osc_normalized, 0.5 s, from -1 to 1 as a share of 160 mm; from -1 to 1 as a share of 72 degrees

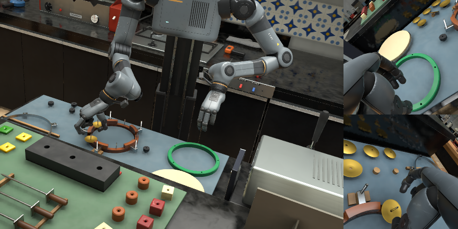R 498 -275 58, 0 0 -100, 49 -87 0, 30, tips 17 14 108, 27 78 109, 6 44 70, -13 41 62. L 396 146 123, 0 1 -100, -97 25 0, 34, tips 17 -22 123, 26 -72 124, 6 -72 125, -13 -40 67. Base. Camera 1632 66 815, -88 -4 -48, -12 98 14

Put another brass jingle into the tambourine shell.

[0.532, 0.150, 0.103, 0.000, -0.002, 0.008, 0.35, 0.000, 0.000, 0.000, 0.000, 0.000, 0.000, 0.000, -0.001, 0.019, 0.000, 0.000, 0.009, 0.000, 0.000, 0.000, 0.000, 0.000, 0.000, 0.29, 0.000, 0.000, 0.000, 0.000, 0.000, 0.000, 0.000, 0.000, 0.000, 0.000, 0.000, 0.000, 0.000, 0.000, 0.000]
